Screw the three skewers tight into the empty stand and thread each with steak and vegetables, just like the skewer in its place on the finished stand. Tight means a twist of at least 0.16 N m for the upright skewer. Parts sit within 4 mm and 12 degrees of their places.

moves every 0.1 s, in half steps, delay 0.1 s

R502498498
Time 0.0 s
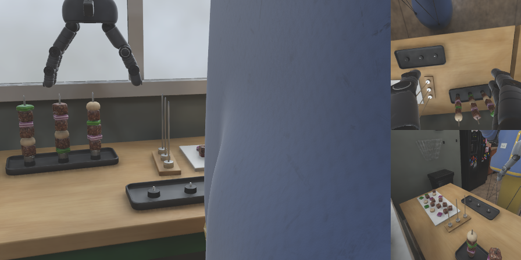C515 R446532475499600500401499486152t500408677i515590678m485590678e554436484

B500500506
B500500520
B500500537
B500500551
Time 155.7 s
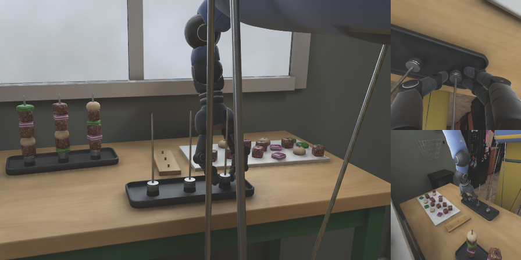C515 R521593494525593472575500566032t500472676i515526678m485526678e566423516

R497496494502444498500i500494500m500494500e452514485
R501498496500470498500t500501500i500494500m500494500
Rt500502499i500498499m500499499
Rt500508497i500495498m500494498
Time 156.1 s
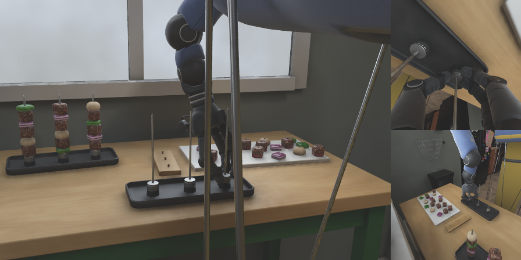C515 R520593494532592479555500584020t500476677i515520678m485518678e560424514

Rt500517494i500490496m500489496
R500498498502506500500t500523490i500485494m500485494e513516504
R500498498502526500500e564546514
R502498502500552500500t500522491m500485494e614574521
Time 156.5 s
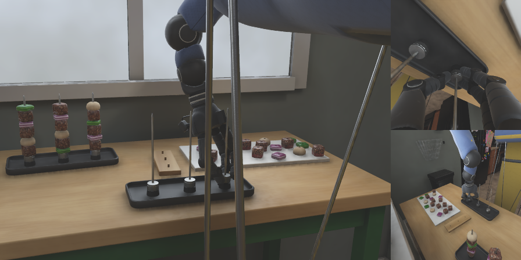C515 R520593493530593477562499579015t500479676i515518677m485516677e566428515

R505498503500582500500i500486495
R507498503500602500500
R506498501500610500500
R508498499498612500500
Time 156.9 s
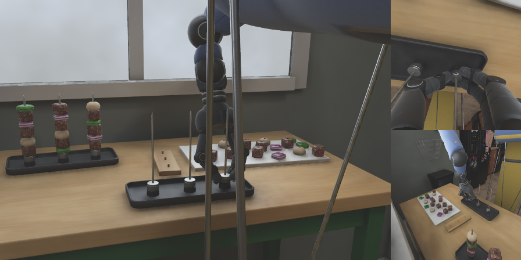C515 R521593494509593463598499520015t500479676i515517677m485516677e597442519

R507498497498612502500
R507498495500612502500
R507498493500612502500
R506498491500612502500e634550457
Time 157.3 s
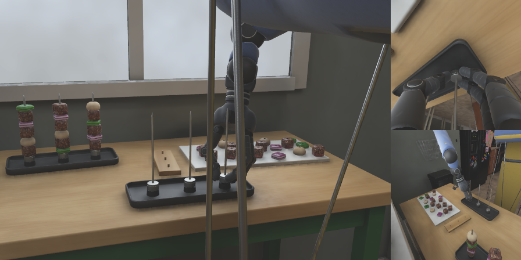C515 R521593493479593470580499440015t500479677i515517677m485516677e631454513

R504498489500612502500e614544456
R502498489500612502500e595546456
R502496489501608504500e572546458
R502496487501604504500e546544465
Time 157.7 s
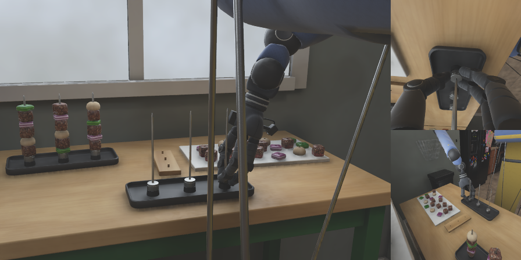C515 R521593493463593496510500401015t500479677i515517677m485516677e650463504

R500496488500596502500
R498496488500586502500
R496496491500580502500
R496496491502572500500
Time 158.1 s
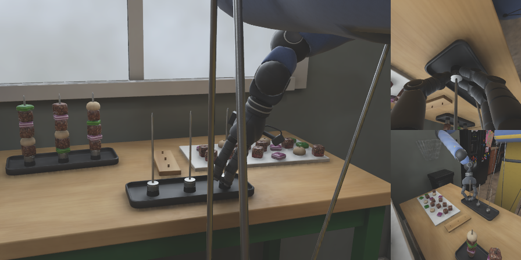C515 R521593493468593519446499416015t500479677i515517677m485517678e651473500

R496496491502566500500e457536498
R494496491502564500500i500487495m500483493e447536500
R494496491502560500500e439534501
R495496493502554500500e430524507
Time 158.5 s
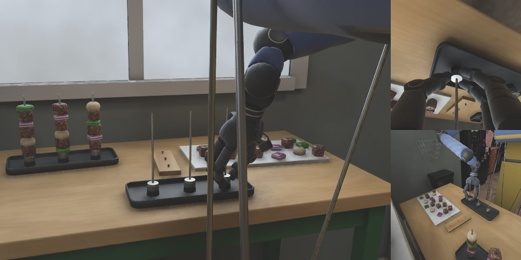C515 R521593493480593532413498450015t500480676i515518677m485517678e641481500

R495496493502550498500e424524508
R493496493502550498500e421528503
R493496493502550498500t500514494i500490497m500487495e417524501
R493496493502550498500t500504499i500497499m500496499e403498516
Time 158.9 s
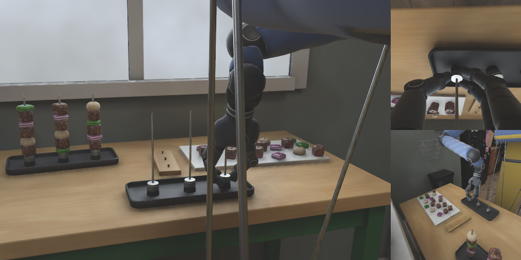C515 R521593492493593537401498485015t500480676i515518677m485518678e626486500

R493496493502546498500t500499500i500501500m500501500e404474528
R495496495t500498500i500503500m500502500e439476520
R497496496501500496500t500497500i500504500m500503500
R499498496500476498500t500496499i500505500m500505499
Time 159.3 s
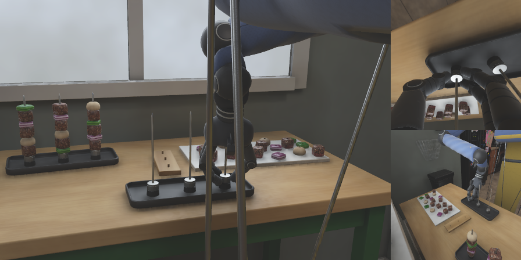C515 R521593492500592538400499503020t500477677i515520677m485520678e614482504

R502498498500458500500t500493500i500508501m500508500
R502498498500448500500i500506501
R502496498500444500500t500497500m500504500e582466503
R500496498500444502500
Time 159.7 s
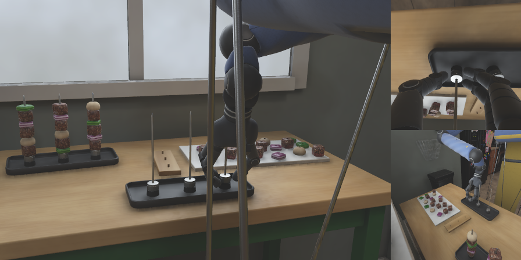C515 R521593492488593536405500468034t500470677i515527678m485527678e627478504

R500496498498442502500
R502496498498440502500e576454504
R502494500498438502500
R500496500498436502500
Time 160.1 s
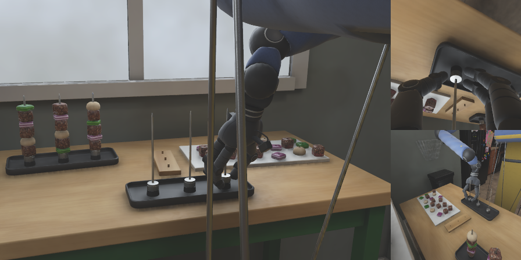C515 R521593492475593527428501431034t500471677i515527678m485527678e640469505

R500496500498432502500
R500496502498424502500e542454504
R498496502498418502500
R499496504498410502500e510454512
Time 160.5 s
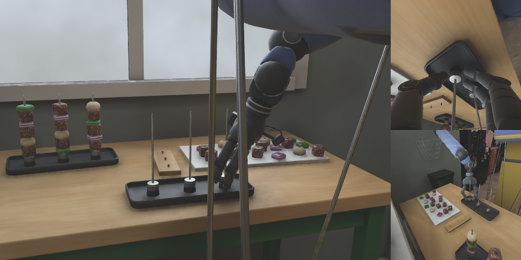C515 R521593493464593510475500403034t500471677i515527678m485527678e647461507

R498496502498402502500
R497496505498396502500e460450528
R495496505498392500500
R493496505498388500500e400446539
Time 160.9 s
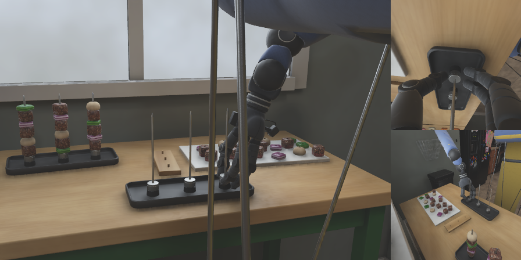C515 R522593493467593481549500413034t500471677i515527678m485527678e639450512

R492496501498388500500e373446538
R490494502500390498500
R492494500500394498500
R492496500500398498500
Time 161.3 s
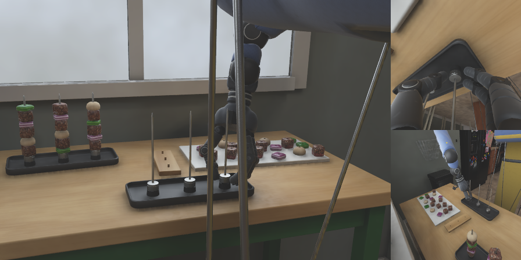C515 R521593493491592463597500477034t500471677i515527678m485527678e611439519

R491496498502398498500
R491496498502398498500e328450492
R491496496502398498500e330452481
R493494495502402498500t500504500i500496500m500496500
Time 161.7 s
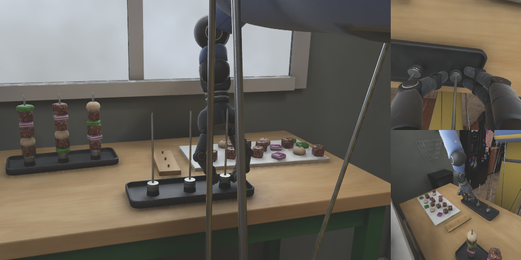C515 R521593493519593467586500550034t500471677i515527678m485527678e577429518

R495494495500418498500t500511500i500490500m500489500e396482475
R497496496502442498500t500505499i500496499m500497499e452512485
R499500496502472500500t500502500i500497500m500498500e493526495
R502500498500498498500t500502500i500499500m500499500e516532501
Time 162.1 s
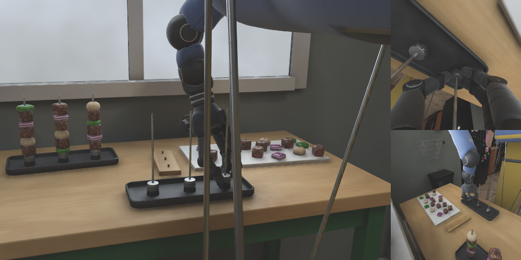C515 R520593493531593479557500583022t500476676i515521678m485522677e565428515

R500498500500524498500t500510497i500492498m500492498e540538507
R500498500502546500500t500519493i500486495m500486496
R502498502502574500500t500522491i500484494m500485495
R504498501500598500500t500521491
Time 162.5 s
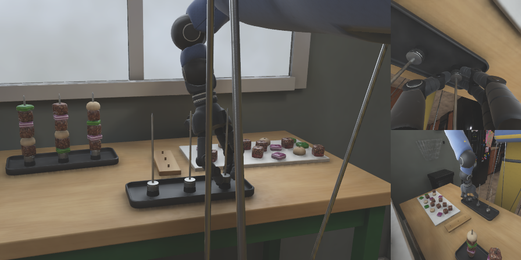C515 R520593493523593470581499559015t500479676i515518677m485517677e579435518

R507498503498610500500t500521491
R508498500500612502500
R508498499500614502500
R507498497500612502500
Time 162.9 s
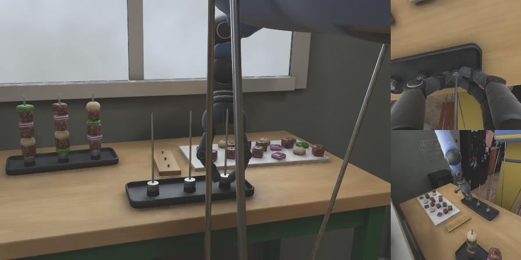C515 R521593493494593463598499480015t500479676i515517677m485516677e614447517

R507498495500612502500e650550466
R507498493498614502500e637550458
R506498491498614502500e621552453
R504498489500612502500e599552453
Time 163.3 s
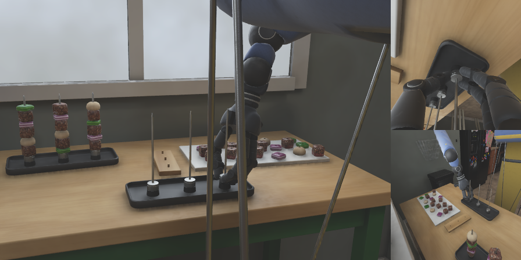C515 R521593493469593480551499414015t500479676i515517677m485516677e642458509

R504498489500608502500e573548458
R502496487500604502500e548546464
R500496488502596502500e525544473
R500496488502590502500e505542481
